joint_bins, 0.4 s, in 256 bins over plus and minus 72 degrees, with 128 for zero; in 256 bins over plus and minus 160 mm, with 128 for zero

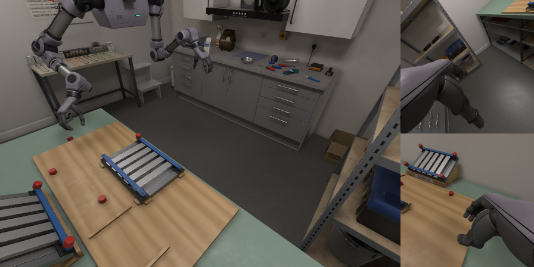R joints -41 36 110 -21 -58 131, 284 -514 93, 43 2 -90, 8 -100 2, 41, tips 15 19 124, 23 75 125, 5 75 126, -11 40 66, -27 38 59. L joints -5 -3 131 -2 -89 -2, 410 260 214, 0 0 -100, -100 0 0, 96, tips 15 12 123, 26 -105 124, 5 -106 125, -16 -106 122, -40 -102 103. Torso joints 655. Base. Camera 1247 -706 634, -52 61 -60, 75 66 2

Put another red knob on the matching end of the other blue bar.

112 136 113 110 148 171 111 128 128 128 128 128 128 128 128 128 128 128 128 128 128 128 128 128 128 128 128 128 255 128 128 128 128 128 128 128 128 128 128 128 128 128 128 128 128 128 128 128
